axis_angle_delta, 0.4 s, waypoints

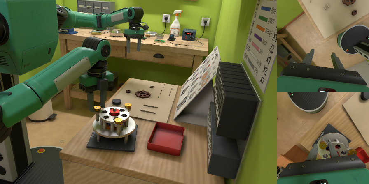R 490 -201 119, 0 -2 -100, 58 82 -1, 37. L 470 429 184, 0 0 -100, -70 -71 0, 60. Camera 766 -878 503, -17 90 -41, 98 21 6

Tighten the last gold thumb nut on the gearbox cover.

right position: 0.0 0.0 0.0; gripper: 0.0
